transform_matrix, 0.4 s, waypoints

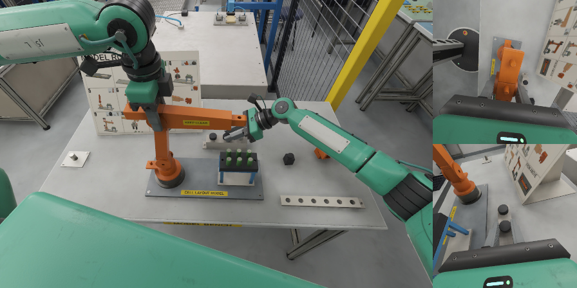R 593 121 68, -21 79 -57, 97 26 -1, 26. L 413 250 282, 0 -1 -100, 97 25 0, 40. Base. Head 17 52. Camera 128 24 622, 59 18 -79, 29 -96 0
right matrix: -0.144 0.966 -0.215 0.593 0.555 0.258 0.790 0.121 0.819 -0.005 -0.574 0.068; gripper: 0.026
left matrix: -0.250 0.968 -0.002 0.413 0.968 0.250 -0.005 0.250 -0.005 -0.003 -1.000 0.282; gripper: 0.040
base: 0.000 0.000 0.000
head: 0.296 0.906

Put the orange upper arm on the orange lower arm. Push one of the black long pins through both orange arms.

right matrix: -0.145 0.966 -0.213 0.592 0.557 0.258 0.790 0.120 0.818 -0.004 -0.575 0.068; gripper: 0.000
left matrix: -0.250 0.968 -0.002 0.413 0.968 0.250 -0.004 0.251 -0.003 -0.003 -1.000 0.293; gripper: 0.030
head: 0.294 0.906
